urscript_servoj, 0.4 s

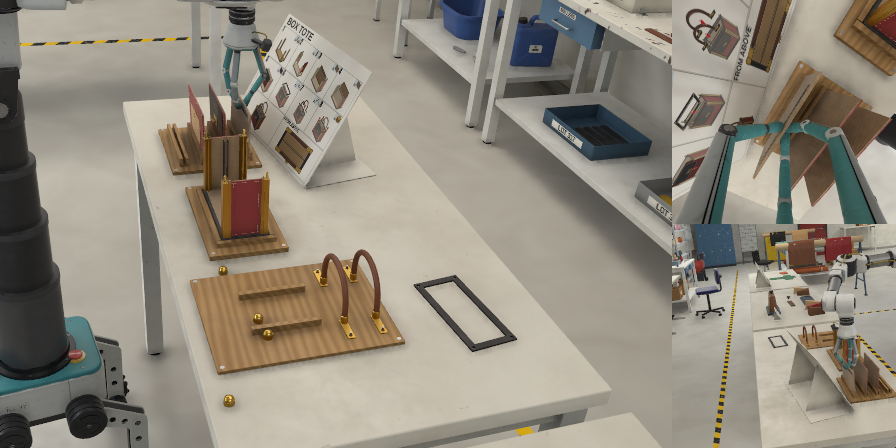R joints 90 13 -108 74 -85 73 67, 546 54 107, 0 0 -100, -99 12 0, 0, tips 0 -6 198, 3 4 199, -5 4 198. Torso joints 482. Base. Camera -89 -1647 909, 41 75 -53, 90 -43 8
servoj([1.5680, 0.2201, -1.8794, 1.2837, -1.4892, 1.2735, 1.1724])
rq_move(255)
set_thumb([0.000, -0.006, 0.198])
set_index([0.003, 0.004, 0.199])
set_middle([-0.005, 0.004, 0.198])
set_torso([0.482])
set_base([0.000, 0.000, 0.0000])

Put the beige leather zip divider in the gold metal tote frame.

servoj([1.5927, 0.2284, -1.8677, 1.3025, -1.4775, 1.2943, 1.1792])
rq_move(177)
set_thumb([0.000, 0.024, 0.183])
set_index([-0.034, -0.020, 0.174])
set_middle([0.031, -0.018, 0.176])
